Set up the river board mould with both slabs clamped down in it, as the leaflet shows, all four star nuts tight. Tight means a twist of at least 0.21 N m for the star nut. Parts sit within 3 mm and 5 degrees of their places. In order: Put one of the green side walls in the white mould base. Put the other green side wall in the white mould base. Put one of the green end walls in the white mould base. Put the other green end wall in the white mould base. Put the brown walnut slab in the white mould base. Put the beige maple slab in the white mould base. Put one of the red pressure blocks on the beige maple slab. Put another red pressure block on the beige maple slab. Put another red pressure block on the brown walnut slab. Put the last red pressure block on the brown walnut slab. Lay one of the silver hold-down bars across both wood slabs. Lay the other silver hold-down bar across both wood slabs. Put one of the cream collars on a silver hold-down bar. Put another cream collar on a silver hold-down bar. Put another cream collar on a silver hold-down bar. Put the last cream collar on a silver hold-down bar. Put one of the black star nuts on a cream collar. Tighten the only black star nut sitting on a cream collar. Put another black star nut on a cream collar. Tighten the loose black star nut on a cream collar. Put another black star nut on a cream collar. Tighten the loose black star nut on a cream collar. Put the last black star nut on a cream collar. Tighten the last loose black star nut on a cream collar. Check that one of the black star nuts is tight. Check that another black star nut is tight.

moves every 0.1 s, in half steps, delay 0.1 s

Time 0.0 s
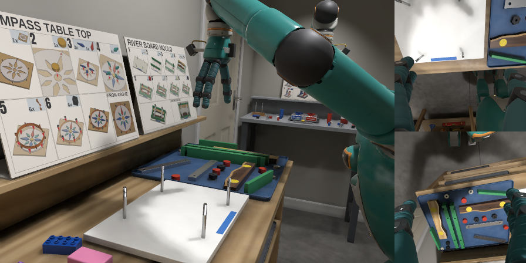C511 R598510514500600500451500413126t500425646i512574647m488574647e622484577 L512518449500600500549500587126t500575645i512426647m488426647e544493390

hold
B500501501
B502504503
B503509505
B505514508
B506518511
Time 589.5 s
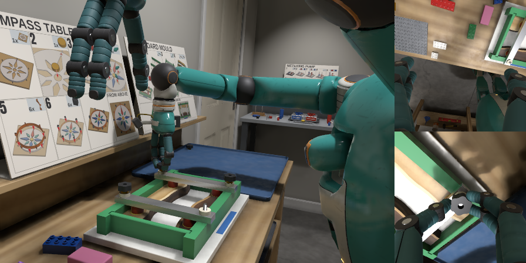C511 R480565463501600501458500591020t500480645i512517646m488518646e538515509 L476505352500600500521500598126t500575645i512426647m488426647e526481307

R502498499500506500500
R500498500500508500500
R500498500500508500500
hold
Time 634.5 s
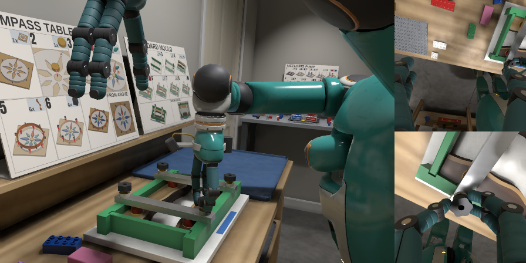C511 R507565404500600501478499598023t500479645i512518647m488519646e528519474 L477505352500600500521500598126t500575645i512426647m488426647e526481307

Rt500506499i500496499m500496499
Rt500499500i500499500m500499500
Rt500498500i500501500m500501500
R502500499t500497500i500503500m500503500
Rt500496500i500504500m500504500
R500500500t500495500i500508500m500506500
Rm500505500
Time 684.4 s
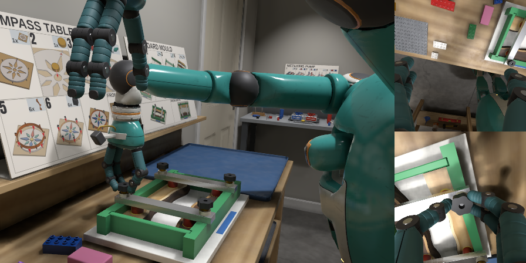C511 R464565421499600500418499557021t500481645i512519646m488520647e529511459 L477505351500600500521500598126t500575645i512426647m488426647e526480307

Rt500497500i500503500m500503500
Rt500492500i500508500m500509500
Rt500488500i500513500m500511500
Rt500491500i500510500
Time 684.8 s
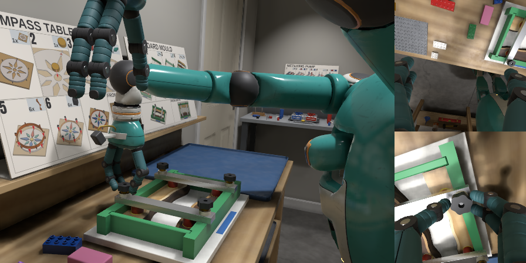C511 R464565422500600500418500558030t500476645i512523646m488523647e529511459 L477505352500600500521500598126t500575645i512426647m488426647e526481307

Ri500505500
Ri500501500
Rt500499500
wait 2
R499492498
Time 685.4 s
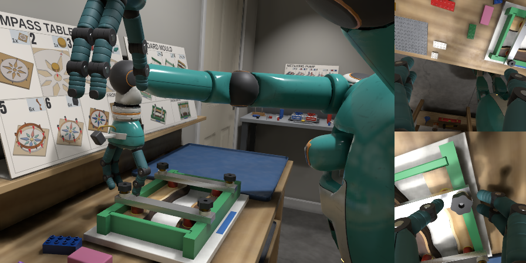C511 R464565422500600500418500558048t500467645i512532646m488532647e529511459 L477505352500600500521500598126t500575645i512426647m488426647e526480307

R497482499t500499500i500501500m500501500
R500470500
R505462502
R522464509499498498500
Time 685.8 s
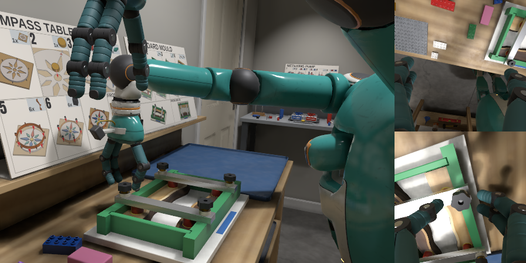C511 R464561422500600500418500558049t500467645i512532646m488533647e529509458 L477505352500600500521500598126t500575645i512426647m488426647e526480307

R542474517
R557486523500496500500e496504594
R566496529500494500500
R575502532
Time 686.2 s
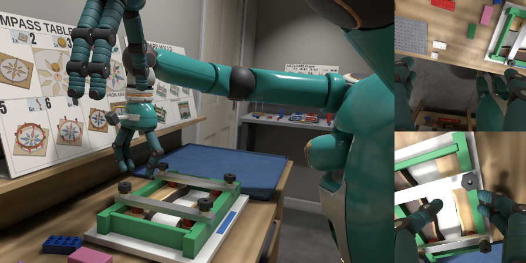C511 R472555425499600500417500556050t500466645i512533646m488533647e528508473 L476505352500600500521500598126t500575645i512426647m488426647e526481307

R576500531501496497500
R576500531501494497500
R575500532499494498500e520492570
R575500532499494498500e523480567
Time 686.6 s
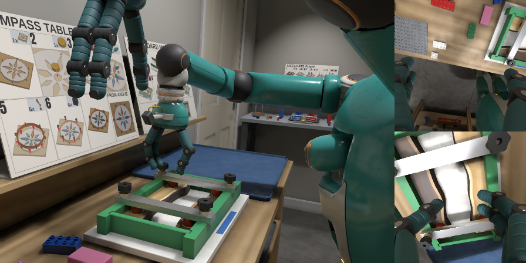C511 R489555431499600500415499553050t500466645i512533646m488533647e531512491 L477505352500600500521500598126t500575645i512426647m488426647e526481307

R576500531499494498500
R574502530501494497500
R572500531501496497500
R573498528499496498500
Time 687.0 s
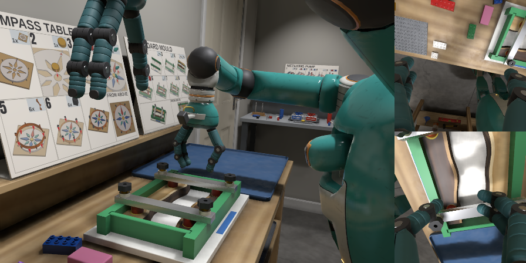C511 R505555438499600500413499549050t500466645i512533646m488533647e536510505 L477505352500600500521500598126t500575645i512426647m488426647e526481307

R577498528499494498500
R566502524
R549514517501496497500
R525520510
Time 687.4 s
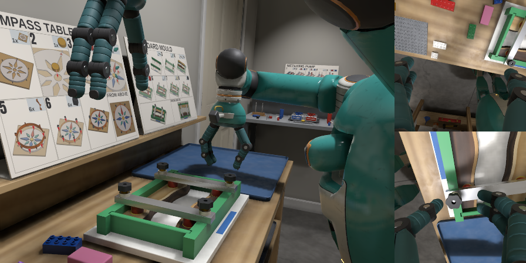C511 R521555445499600500411499546050t500466645i512533646m488533647e542510515 L477505352500600500521500598126t500575645i512426647m488426647e526481307

R506518504
R498512501
hold
hold
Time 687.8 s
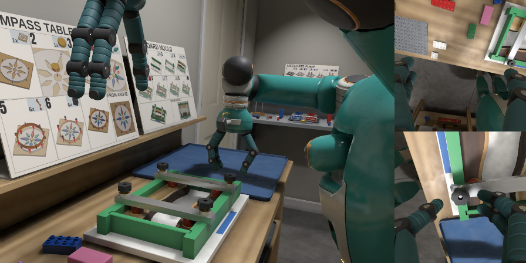C511 R524559446500600500411500545050t500466645i512533646m488533647e543512517 L477505352500600500521500598126t500575645i512426647m488426647e526481307

hold
R500502500
R500506500m500499500
R500510500t500504500i500497500m500496500
R500512500t500502500i500498500m500498500
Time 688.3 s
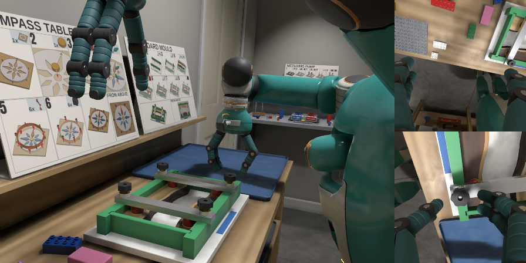C511 R524559446500600500411500545050t500466645i512533646m488533647e543513517 L477505352500600500521500598126t500575645i512426647m488426647e526481307

R500514500t500508499i500494499m500494499
R500514500t500501500i500498500m500499500
R502514499t500505499i500496499m500496499
R502514499t500499500i500501500m500500501
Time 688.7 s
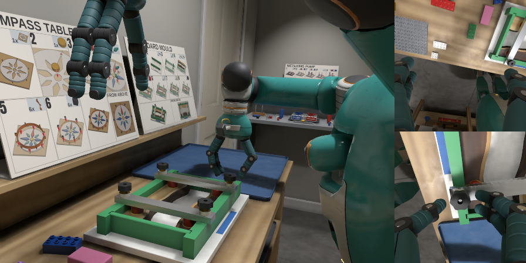C511 R524562446500600500411500545040t500471645i512529646m488529646e544514517 L477505352500600500521500598126t500575645i512426647m488426647e526481307

R502510499t500499501i500500501
R500506500i500501501m500501500
hold
hold
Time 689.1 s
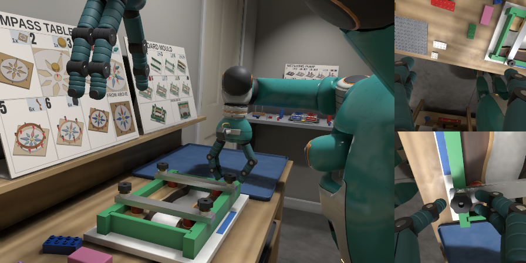C511 R525564446500600500411500545042t500470645i512529647m488529647e544516517 L477505352500600500521500598126t500575645i512426647m488426647e526481307

hold
Rt500506500i500495500m500496500
hold
Rt500506500i500495500m500496500
Rt500506500i500495500m500496500
